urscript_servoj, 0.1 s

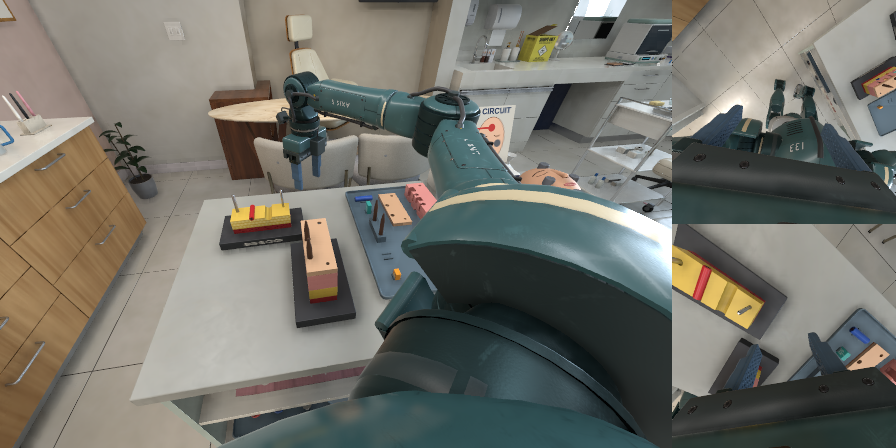R joints 95 64 -93 68 -88 91 -2, 508 -494 1029, 2 0 -100, 11 -99 0, 66. L joints 152 33 -90 94 -32 115 -105, 257 131 1387, 0 0 -100, 0 -100 0, 110. Torso joints 439. Base. Head -52 40. Camera 82 -67 1377, 47 -60 -64, -79 -62 0
servoj([1.6507, 1.1122, -1.6169, 1.1899, -1.5446, 1.5919, -0.0340]) # right
rq_move(102) # right
servoj([2.6474, 0.5832, -1.5748, 1.6429, -0.5551, 2.0120, -1.8333]) # left
rq_move(0) # left
set_torso([0.439])
set_base([0.000, 0.000, 0.0000])
set_head([-0.9063, 0.6970])

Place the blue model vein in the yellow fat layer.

servoj([1.6490, 1.1778, -1.6085, 1.1949, -1.5563, 1.5748, 0.0553]) # right
